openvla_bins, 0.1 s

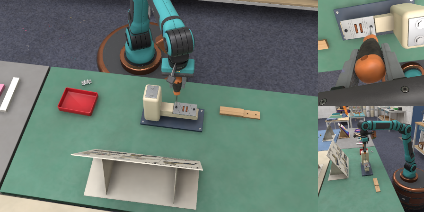R 67 -80 1316, 2 55 84, -100 -6 6, 33. Camera 1295, -2 -55 -83

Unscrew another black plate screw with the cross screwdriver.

128 127 126 128 128 128 55
